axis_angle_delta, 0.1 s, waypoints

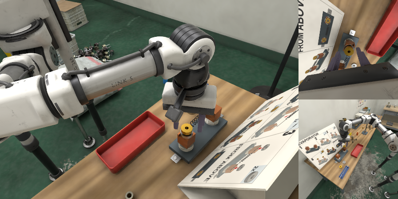R 722 92 111, 1 1 -100, -92 -39 -1, 49. Camera 870 -199 527, -48 53 -70, 80 60 -10

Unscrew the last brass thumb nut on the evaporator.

position: 0.0 0.0 -0.5; rotation: 0.01 0.00 -1.00 2.1; gripper: 4.4
